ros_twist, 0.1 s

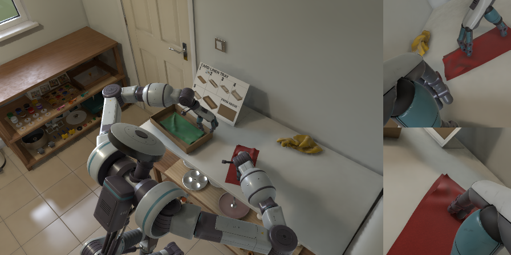R 674 -163 819, 2 0 -100, 89 46 2, 119, tips 22 -10 151, 30 129 154, 6 131 155. L 693 127 936, 0 0 -100, -55 83 1, 31, tips 22 -32 153, 30 -83 155, 6 -83 155. Base. Camera -260 -816 2293, 47 53 -71, 71 -70 -6

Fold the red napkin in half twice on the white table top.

right_twist: {linear: {x: -0.075, y: 0.026, z: 0.000}, angular: {x: -0.02, y: -0.01, z: -0.42}}
right_gripper: {position: 0.117}
right_thumb: {thumb_x: 0.000, thumb_y: 0.000, thumb_z: 0.000}
right_index: {index_x: 0.000, index_y: 0.000, index_z: 0.000}
right_middle: {middle_x: 0.000, middle_y: 0.000, middle_z: 0.000}
left_twist: {linear: {x: 0.000, y: 0.000, z: 0.000}, angular: {x: 0.00, y: 0.00, z: 0.00}}
left_gripper: {position: 0.030}
left_thumb: {thumb_x: 0.000, thumb_y: 0.000, thumb_z: 0.000}
left_index: {index_x: 0.000, index_y: 0.000, index_z: 0.000}
left_middle: {middle_x: 0.000, middle_y: 0.000, middle_z: 0.000}
cmd_vel: {linear: {x: 0.000, y: 0.000}, angular: {z: 0.00}}
